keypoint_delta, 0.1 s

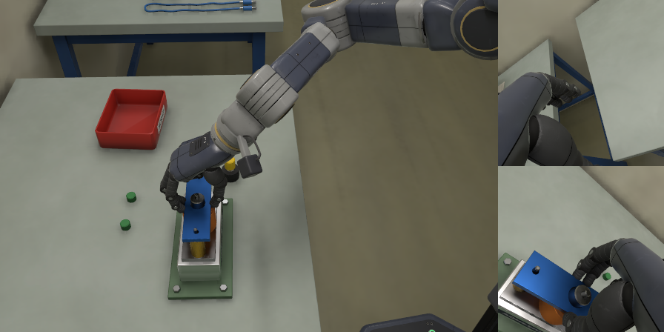R -92 632 537, -1 100 0, -100 -1 -3, 39, tips 14 19 124, 24 73 125, 6 73 125, -11 43 56, -22 42 51. L 115 484 78, 0 100 0, 98 0 18, 96, tips 15 12 123, 21 -106 124, 4 -106 125, -13 -107 122, -28 -104 102. Base. Camera 760, -1 71 70, 100 1 0

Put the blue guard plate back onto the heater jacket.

R500501500487500500514501501t500501500i500500501m500500501r500500500l500500500 L500500500500500500500500500 B500500500
